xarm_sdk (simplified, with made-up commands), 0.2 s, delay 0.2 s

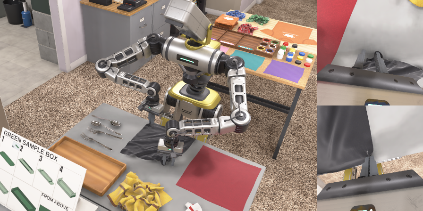R 250 -108 837, 0 0 -100, -1 -100 0, 2. L 461 115 836, 0 -2 -100, 36 -93 2, 29. Base. Camera 1433 566 1952, -71 -38 -59, -50 86 5
right.set_servo_cartesian([250.0, -107.6, 837.5, 179.8, -0.2, -0.9])
right.set_gripper_position(14)
left.set_servo_cartesian([461.3, 114.6, 835.8, 179.0, 0.2, 21.4])
left.set_gripper_position(221)
base.move(0.0, 0.0, 0.0)

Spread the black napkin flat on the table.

right.set_servo_cartesian([250.0, -107.8, 837.2, 179.8, -0.2, -0.9])
right.set_gripper_position(0)
left.set_servo_cartesian([461.6, 114.4, 829.2, 179.0, 0.2, 21.4])
base.move(-0.2, 0.0, 0.0)
